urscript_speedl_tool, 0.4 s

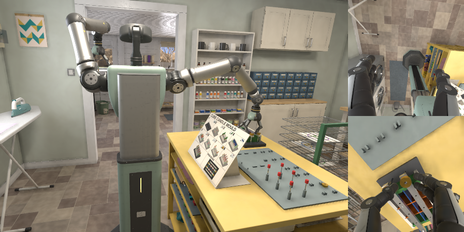R 569 480 1394, -2 100 1, -97 -2 23, 34, tips 0 -26 145, 23 25 147, 0 25 147, -23 100 132. L -542 70 1553, 0 100 0, 97 0 24, 126, tips 0 76 145, 23 -74 147, 0 -74 147, -23 -74 147. Base. Camera 1432, 1 26 96, 100 -3 0

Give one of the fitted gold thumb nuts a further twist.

speedl(in_tool([-0.001, 0.001, 0.007, 0.00, 0.00, 0.00]), a=5) # right
rq_move(187) # right
set_thumb([0.000, 0.000, 0.000]) # right
set_index([0.000, 0.000, 0.000]) # right
set_middle([0.000, 0.000, 0.000]) # right
set_ring([0.000, 0.000, 0.000]) # right
speedl(in_tool([0.000, 0.000, 0.000, 0.00, 0.00, 0.00]), a=5) # left
rq_move(0) # left
set_thumb([0.000, 0.000, 0.000]) # left
set_index([0.000, 0.000, 0.000]) # left
set_middle([0.000, 0.000, 0.000]) # left
set_ring([0.000, 0.000, 0.000]) # left
set_base([0.000, 0.000, 0.000])
